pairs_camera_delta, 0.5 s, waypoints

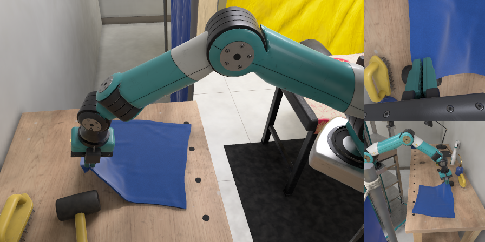R -232 96 783, -30 61 73, 93 3 36, 3. Camera 944, 2 -73 -68

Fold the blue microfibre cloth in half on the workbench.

position x=+93 y=-14 z=-30 rotation rx=-1.1 ry=+17.9 rz=+21.0 grip=-1
